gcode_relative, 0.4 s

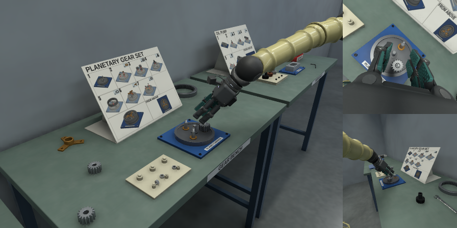R 721 -140 99, 57 28 -77, 44 -90 0, 47. Base. Camera 292 634 530, 53 -72 -44, -81 -59 0

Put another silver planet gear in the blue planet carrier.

G91 G1 X30.0 Y67.8 Z25.9 A0.3 B-0.4 C0.5 S57.7
M100 (base) 0.1 0.0 0.0
